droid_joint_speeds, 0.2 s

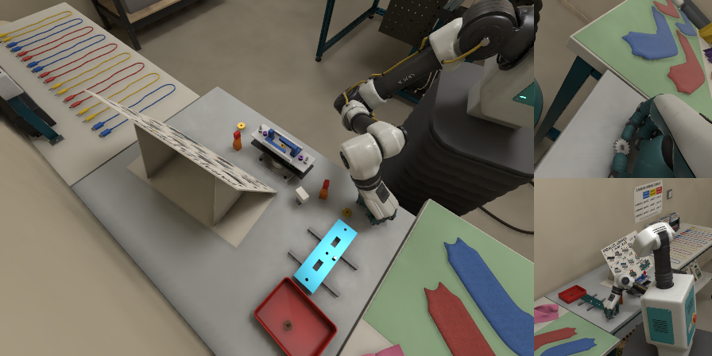R joints 11 36 127 72 -96 -40, 392 -224 -1, 0 0 -100, 25 97 0, 8, tips 17 30 107, 18 62 108, 6 43 74, -10 40 66, -22 39 60. Torso joints 249. Base. Camera 754 -385 630, -46 -20 -87, -43 90 2

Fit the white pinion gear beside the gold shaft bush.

[0.00, 0.00, 0.00, 0.00, 0.00, 0.00, 0.94, 0.000, 0.000, -0.004, -0.001, 0.003, -0.004, 0.000, 0.000, 0.000, 0.000, 0.000, 0.000, 0.000, 0.000, 0.000, 0.000, 0.000, 0.000, 0.00]
